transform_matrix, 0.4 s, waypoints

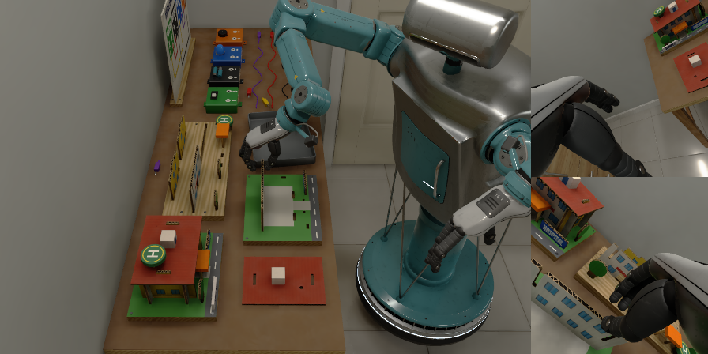R 582 -98 129, 5 -3 -100, 92 -38 6, 20, tips 15 29 124, 21 64 125, 4 64 125. L 412 390 292, 0 0 -100, -100 0 0, 96, tips 15 12 123, 21 -106 124, 4 -106 125. Base. Camera 915 749 981, -27 -66 -70, -92 38 -1
right matrix: 0.379 0.924 0.047 0.582 0.925 -0.378 -0.035 -0.098 -0.015 0.057 -0.998 0.129; gripper: 0.020; thumb: 0.015 0.029 0.124; index: 0.021 0.064 0.125; middle: 0.004 0.064 0.125
left matrix: 0.001 -1.000 0.001 0.412 -1.000 -0.001 0.000 0.390 0.000 -0.001 -1.000 0.292; gripper: 0.096; thumb: 0.015 0.012 0.123; index: 0.021 -0.106 0.124; middle: 0.004 -0.106 0.125
base: 0.000 0.000 0.000

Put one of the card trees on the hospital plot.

right matrix: 0.396 0.915 0.076 0.694 0.918 -0.395 -0.035 -0.104 -0.002 0.084 -0.996 0.120
left matrix: 0.001 -1.000 0.000 0.412 -1.000 -0.001 0.000 0.390 0.000 0.000 -1.000 0.292
